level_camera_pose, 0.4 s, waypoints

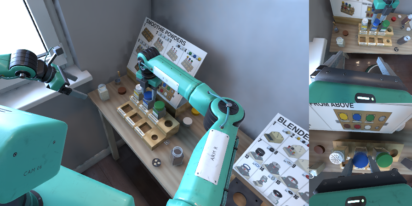R -12 676 649, 0 100 0, 80 0 -61, 47. L -294 557 571, 52 79 33, 53 0 -85, 110. Base. Camera 1624, 2 75 66, 100 -2 0
R497669412500600500580500439047 L427639393552579533553500415110 B500500500

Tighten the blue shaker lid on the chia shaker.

R497669412500600500516500401044
